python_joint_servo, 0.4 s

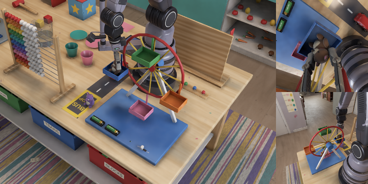R joints 53 16 141 3 30 -150, 150 -188 233, -5 11 -99, -100 -8 4, 26. Camera 1133 -307 1008, -72 15 -68, 15 99 6
arm.servo_j([0.919, 0.278, 2.467, 0.054, 0.518, -2.617])
arm.gripper.move(0.026)

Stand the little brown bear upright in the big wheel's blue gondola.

arm.servo_j([0.919, 0.279, 2.469, 0.056, 0.514, -2.611])
arm.gripper.move(0.047)
